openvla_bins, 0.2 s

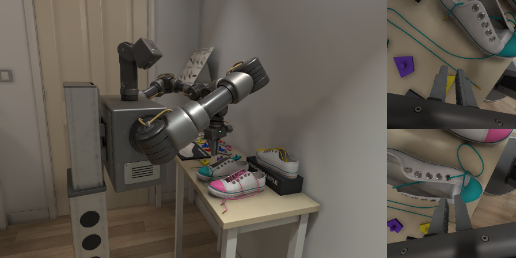R 96 109 1119, -3 97 25, -66 17 -73, 12. L 95 79 1277, 20 98 -8, -72 9 -69, 15. Base. Camera 507, 4 -97 -25

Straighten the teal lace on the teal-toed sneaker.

118 144 131 129 183 134 27 152 139 125 115 168 124 34 128 128 128
